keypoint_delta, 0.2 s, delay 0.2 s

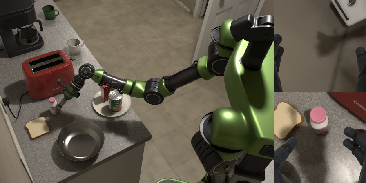R -327 1190 968, -56 82 13, 24 0 97, 82, tips 0 -50 146, 12 49 147, -12 49 147. L 45 1306 307, -40 88 -26, 90 33 -28, 126, tips 0 75 145, 12 -74 147, -12 -74 147. Camera 2216, 4 75 66, 100 -6 0

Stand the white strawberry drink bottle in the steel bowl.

R493512501498500496500500505t500500500m500500500 L500500500500500501500500501
